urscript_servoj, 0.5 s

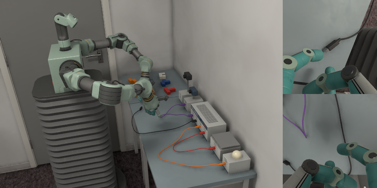R joints 103 65 -121 120 -117 51 4, 482 -267 138, 35 32 -88, -65 -59 -47, 31, tips 0 28 103, 19 11 147, -18 10 147. L joints 89 28 -115 91 -79 62 -92, 455 60 60, -26 -39 -88, -49 -74 47, 31, tips 0 -29 102, 18 -10 146, -18 -10 147. Torso joints 390. Base. Camera 172 -1721 1033, 14 88 -46, 98 -19 -7
servoj([1.8061, 1.1329, -2.1080, 2.0974, -2.0378, 0.8903, 0.0680]) # right
rq_move(199) # right
set_thumb([0.000, 0.028, 0.103]) # right
set_index([0.019, 0.011, 0.147]) # right
set_middle([-0.018, 0.010, 0.147]) # right
servoj([1.5450, 0.4914, -2.0089, 1.5927, -1.3732, 1.0848, -1.6134]) # left
rq_move(200) # left
set_thumb([0.000, -0.029, 0.102]) # left
set_index([0.018, -0.010, 0.146]) # left
set_middle([-0.018, -0.010, 0.147]) # left
set_torso([0.390])
set_base([0.000, 0.000, 0.0000])

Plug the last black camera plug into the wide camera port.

servoj([1.8041, 1.1316, -2.1078, 2.0974, -2.0399, 0.8889, 0.0706]) # right
servoj([1.5231, 0.4681, -2.0131, 1.6047, -1.3927, 1.0472, -1.5636]) # left
rq_move(201) # left
set_base([0.000, 0.000, -0.0001])
